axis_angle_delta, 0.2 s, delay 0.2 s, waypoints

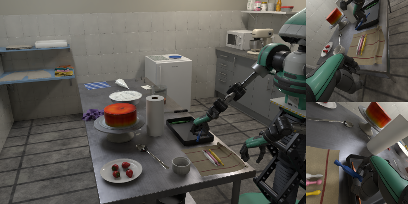R 551 -106 890, 0 -1 -100, 83 -55 0, 4, tips 18 32 107, 19 59 107, 7 45 64, -10 42 57, -22 42 52. L 468 256 938, 1 0 -100, -60 80 0, 30, tips 15 -24 124, 21 -69 125, 4 -69 125, -13 -70 122, -27 -72 109. Base. Camera 1200 1125 1594, -28 -90 -34, -95 30 -1

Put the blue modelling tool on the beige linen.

right position: 0.0 5.8 0.0; rotation: 0.01 0.01 1.00 14.7; gripper: 0.1; thumb: 0.0 0.2 -0.1; index: -0.1 -0.3 -0.1; middle: 0.0 0.0 0.1; ring: 0.0 -0.1 0.0; little: 0.0 0.0 0.0
left position: 0.0 0.0 0.0; rotation: -0.01 0.07 1.00 0.5; gripper: 3.0; thumb: 0.0 0.0 0.0; index: 0.0 0.0 0.0; middle: 0.0 -0.1 0.0; ring: 0.0 -0.1 0.0; little: -0.1 0.1 0.1
base: 0.0 0.0 0.0
